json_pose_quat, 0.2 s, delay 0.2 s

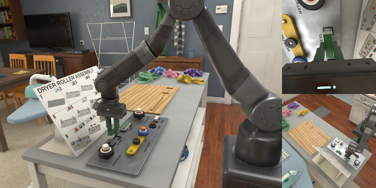R 597 85 59, 0 0 -100, 100 2 0, 21. Base. Camera 196 755 484, 36 -88 -33, -93 -36 -4
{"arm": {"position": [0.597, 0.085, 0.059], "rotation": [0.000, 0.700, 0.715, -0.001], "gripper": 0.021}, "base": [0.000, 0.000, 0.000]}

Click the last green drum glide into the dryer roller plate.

{"arm": {"position": [0.597, 0.084, 0.038], "rotation": [0.001, 0.700, 0.715, 0.001], "gripper": 0.000}}
